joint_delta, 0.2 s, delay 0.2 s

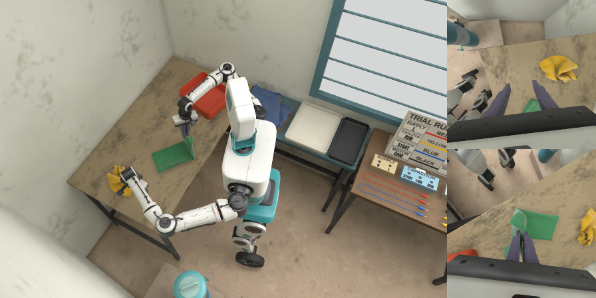R joints 100 53 -95 114 93 -83 -66, 442 -205 1005, 11 8 -99, 80 59 14, 8. L joints 90 32 -86 74 91 -84 -64, 584 168 991, 10 -14 -98, 96 -26 13, 60. Torso joints 403. Base. Camera -65 778 2596, 15 -50 -85, -98 -21 -4

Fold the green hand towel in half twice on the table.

R501561503538494494516499 L499491501494499500498500 B500500531
